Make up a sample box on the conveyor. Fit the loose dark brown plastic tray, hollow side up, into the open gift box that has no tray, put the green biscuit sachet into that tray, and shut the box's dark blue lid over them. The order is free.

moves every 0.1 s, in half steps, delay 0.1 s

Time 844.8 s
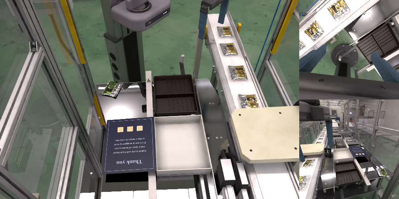C550 R557663475500600500432500427128e503582527

hold
R490506498500504500500
R472514496500508500496
R447528492500514500500
R421540488500522500497
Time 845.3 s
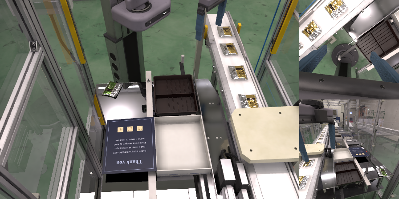C550 R553665475500600500429500430124e501581528

R403548483500528500500
R395554484500530500497
R393556483500532500500
R391554483500532502497
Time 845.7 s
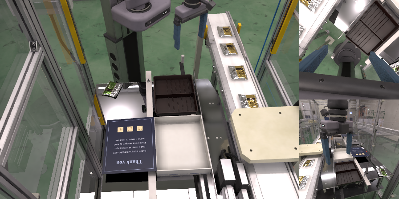C550 R532676472501600501416501446118e493579530

R391554483500530502500
R392556481498530501497
R391556483498532501500
R393556483500532502496
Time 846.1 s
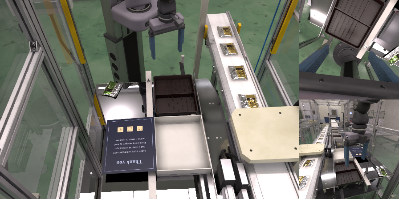C550 R509688468501600500405501467112e487578530

R391556483500532502500
R392556481500530502497
R392556481500530502500
R392556481500530502497
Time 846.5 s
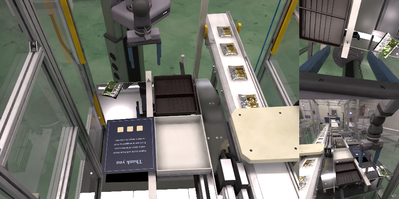C550 R485700464501600500400501491105e482579524

R392554481499530504500
R389556482499532504497
R393554481500530502500
R398552480500528502500
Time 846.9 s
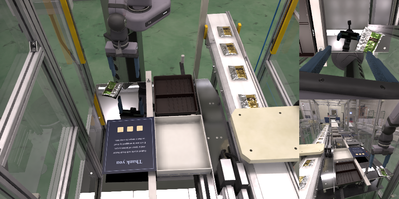C550 R462712461501600500401500514099e473584513

R415544484498524501500
R441530490498518501500
R467516492
R487506495500502502500
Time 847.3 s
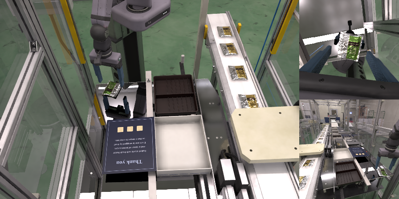C550 R446720459501600500405501530099e463591506

hold
hold
R502502500
R505512503
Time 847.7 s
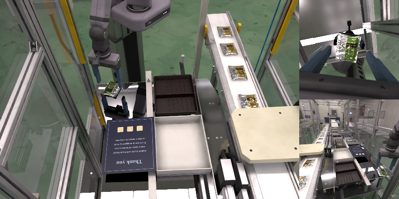C550 R445721458500600500405500530099e462592505

R507524504502500500500
R505532503
R502534500
R502534500
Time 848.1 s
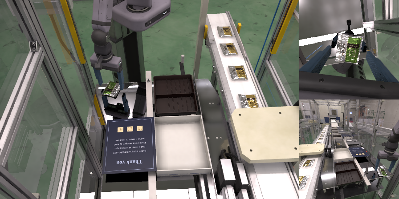C550 R446726459500600501405500530099e462594503

R500528498
R500516500
hold
hold
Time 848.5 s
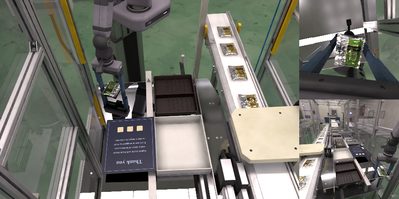C550 R446731459500600500405500530099e461597500

R500500500500500500460
R500500500500500500460
R500500500500500500461
hold
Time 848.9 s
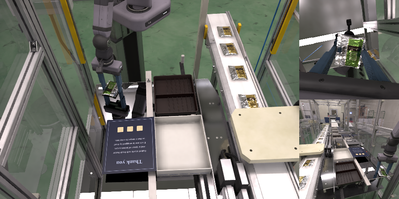C550 R446731459500600500405500530069e461597500

hold
hold
R500500500500500500495
hold
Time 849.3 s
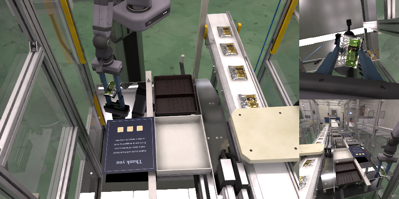C550 R446731459500600500405500530056e461597500

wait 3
R500482500
R502460500
R504436499
R510422500
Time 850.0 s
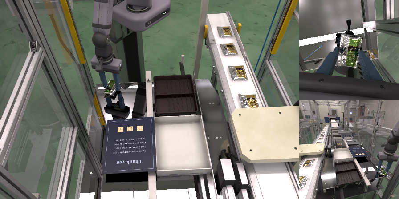C550 R446727459500600500405500530055e462595502

R529432501500496498500
R551454502500492498500
R574478501502490500500
R590496501502490500500
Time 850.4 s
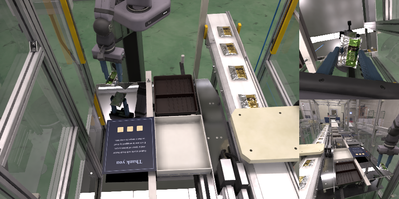C550 R453713459500600500404501527055e467587510

R600506501500488500500
R603510500500486498500
R603510500500486498500
R601510499500488498500
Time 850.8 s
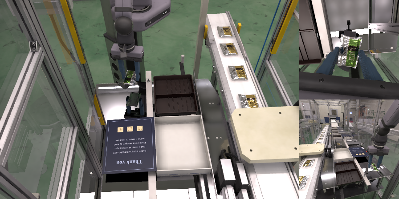C550 R473713459500600501402499518055e477586510

R603508500500488498500
R603508500499488498500
R602510501499486498500
R604510502500486498500
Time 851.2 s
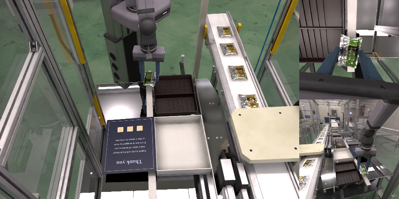C550 R495715459500600501400499509055e486587509

R601508499500488500500
R595508500500488500500
R576508501500490498500
R553506500500494498500
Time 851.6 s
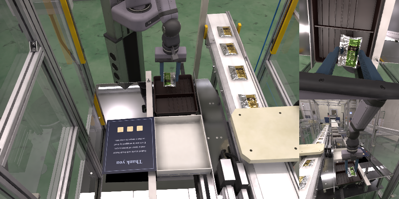C550 R517717459499600500400499499055e497591507

R527502500
hold
hold
hold
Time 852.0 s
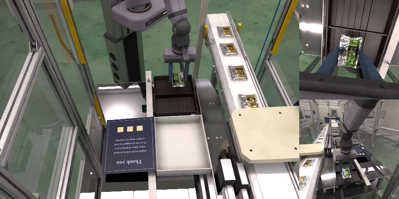C550 R524718459499600501400499497055e501593506

R500500498500500498500
R500502498
R499512498
R497526495
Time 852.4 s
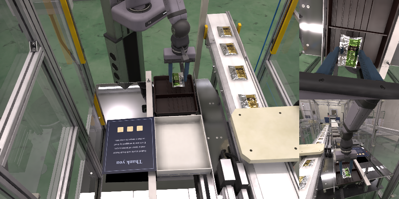C550 R524718459500600501400500497055e500593506

R499534496
R499538498
R500534498
R500530500498500500528
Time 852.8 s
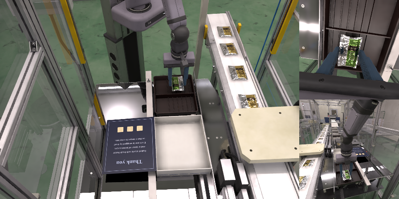C550 R524725458500600501400500497055e502596503

R500518500
hold
hold
hold
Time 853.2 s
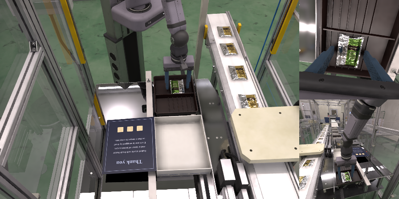C550 R524729458500600500400500497083e503598501

hold
R500482500
R500464500500502500496
R495452495500512500500
R488454491502526500488
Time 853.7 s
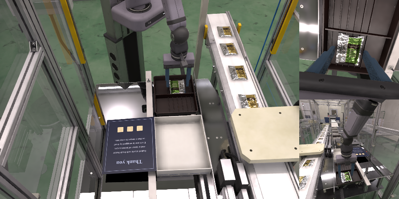C550 R524724458500600500400500498079e502596503

R479472483502552500500
R471492475500574500488
R466502471500582500500
R466504471500584500489
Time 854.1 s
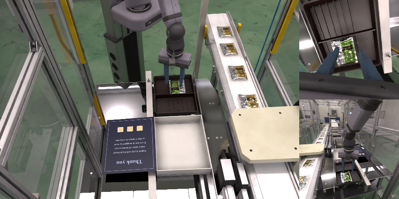C550 R519719453500600500409500541055e498594504

R466504471500586500500
R466504471500586502488
R466502471500586502500
R467504474500582500494
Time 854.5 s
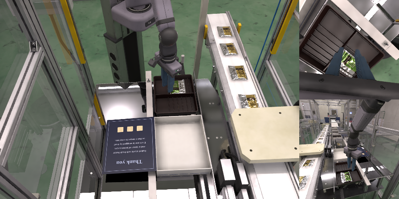C550 R511720447500600500451500587032e495596500

R473502477500568500500
R481502483500550500500
R490500491500528500500
hold
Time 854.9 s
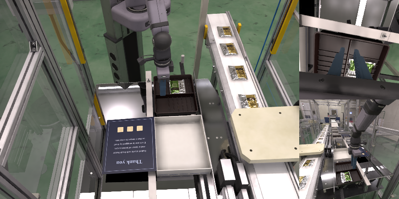C550 R506720443500600501495499600026e492598498

hold
hold
R501516502
R501532504
R501538502
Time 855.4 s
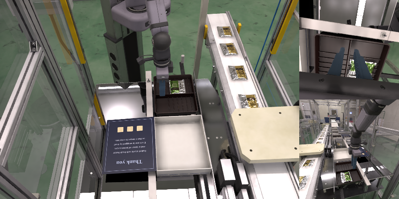C550 R506721443500600501497499600026e492598497

R502534500
R500520500
hold
hold
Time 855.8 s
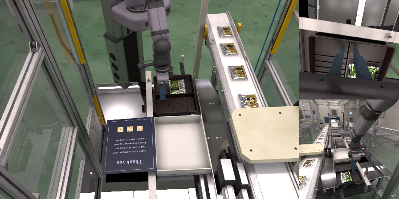C550 R506728443500600501496499600026e493602494

R500500500500500500474
hold
hold
hold
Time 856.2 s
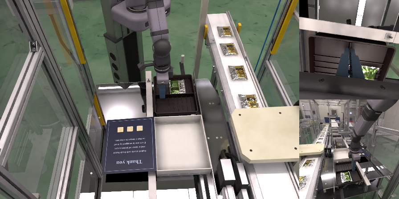C550 R506728443500600501496499600004e493602494

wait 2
R500480502496500501500
R500460502492500500500
R500438500488500499500
R501428494486500499500
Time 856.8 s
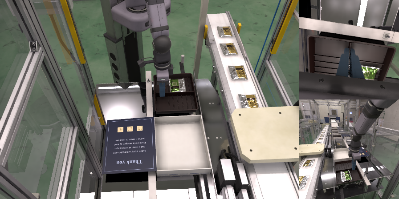C550 R506724444500600497497503600004e492598497

R501434478486500499500
R500450455488500499500
R501470424488500497500
R502484404487502495500
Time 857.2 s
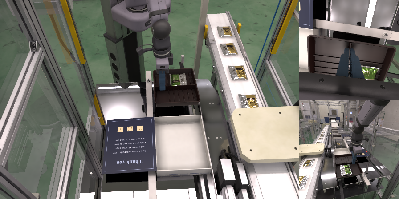C550 R506710439501599487496513599004e491591505

R502490396487502495500
R503490392485500494500
R502490394485500494500
R502490394485500494500
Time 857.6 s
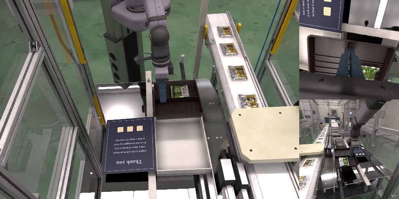C550 R506707417504597478498522597004e490598496

R502490394485502494500
R502490394487502495500
R503490400487500495500
R503490408487500495500
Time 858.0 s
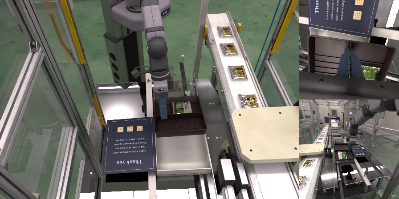C550 R507705394507595469500531595004e490611486

R504490423489500495500
R502492441491500496500
R500496463
hold
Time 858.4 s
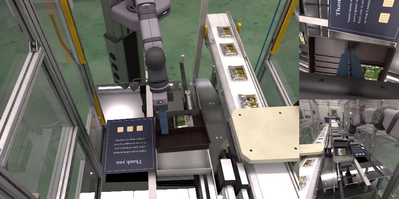C550 R507704377510592462501538593004e489628479

R501498496
hold
hold
R501520502
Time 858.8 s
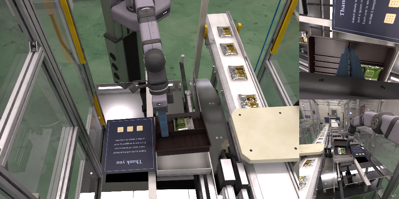C550 R507703375511592461501539592004e489631478

R501536504
R503546505500502502500
R501544504
R500538508499500506500
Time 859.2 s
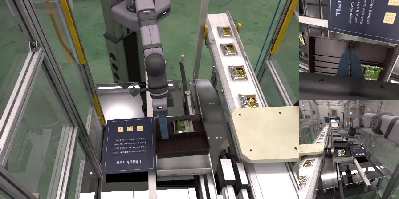C550 R507710376510592461501539592004e489632478

R498530508500500510500
R503528505499500512500
R504534501499500512500
R503538497500500508500
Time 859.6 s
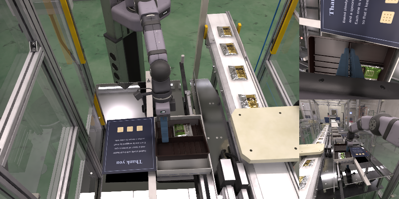C550 R507717377504592461499539592004e492633478

R501544496
R501548496
R501544496
R501528496
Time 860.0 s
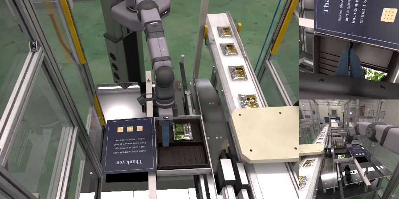C550 R508725377501592462497538592006e493641477

hold
hold
hold
R500506498498500501515
R500506498498500501513
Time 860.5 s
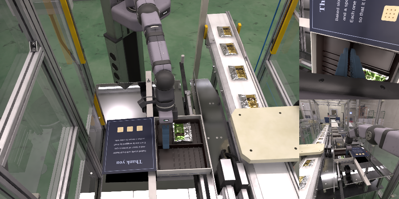C550 R508727377501592462497538592007e493643477

hold
hold
R500490500
R499474504
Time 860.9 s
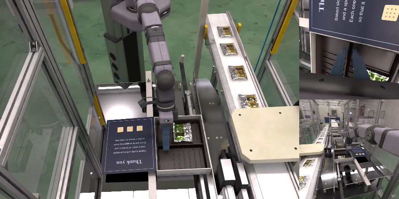C550 R508728377500592461497539592020e493643477

R498450510498500500500
R496432518
R484436523494498501503
R469460528489494502500
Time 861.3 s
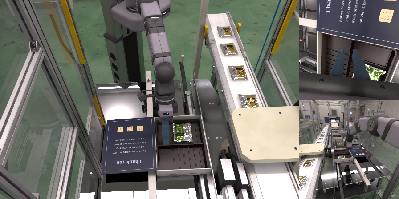C550 R508718379501592460497540592020e493631479

R459478534487490503500
R452490538483490502500
R443498542479490501500
R436502547475490502506
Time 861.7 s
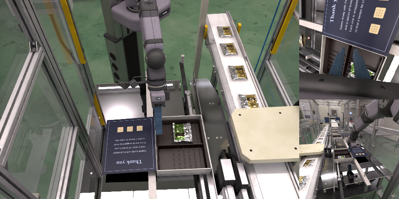C550 R500712385502587450491550586023e488612486

R424502552469492503500
R419500557465494502503
R414500560461496501500
R415502556461498501500
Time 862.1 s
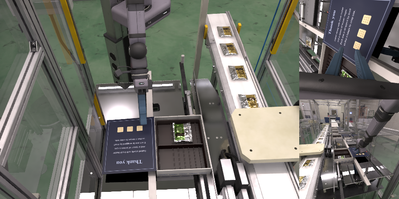C550 R484712397504573432485568572032e480601493

R426512544465502502500
R437522530471504501500
R456532514483502502500
R473534502
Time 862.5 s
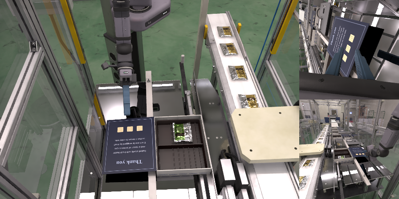C550 R468714407503553415484584552032e469604491

R488522497
hold
hold
hold
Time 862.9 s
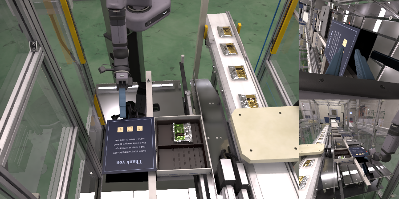C550 R464719407503550414484585549032e466609488

R502508484
R501516471
R501520467
R503514470500500502500
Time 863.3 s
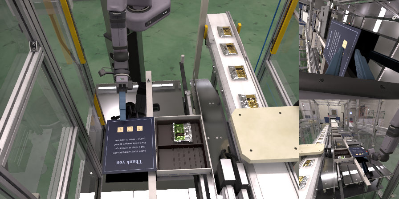C550 R464721403503551414484585550032e466611487

R504494482500494510500
R505472495499488520500
R506456501497484528500
R512450501498480534500
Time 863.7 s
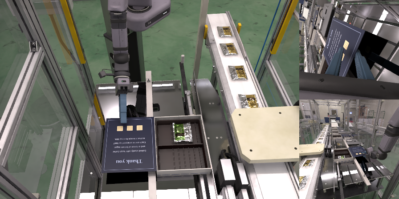C550 R465718400503550414472583548032e467611487

R522440501498474545500
R532430503497468555497
R546428505498464561500
R556434507498464563496
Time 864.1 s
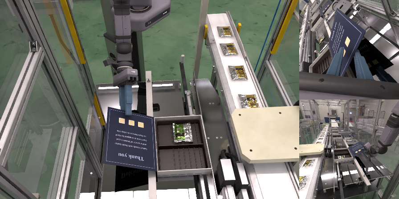C550 R471704400503550413435567536029e471601493

R566442507497464565500
R570452506497462565497
R575464505499462566500
R576476508499462566500
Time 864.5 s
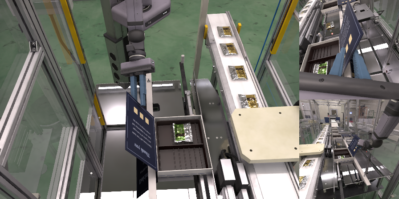C550 R485692402503550414405527512022e480592502

R580486509497462565500
R579496506497462567500
R577508504497460567500
R578520502497460567500
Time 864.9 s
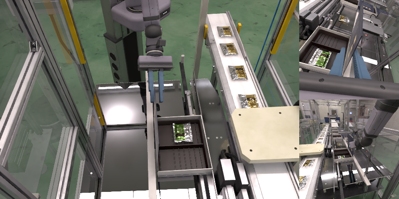C550 R502690403503550414404478484022e489590505

R574532499497462565500
R572542498498462563500
R566554499498464563500
R557562501498464561500
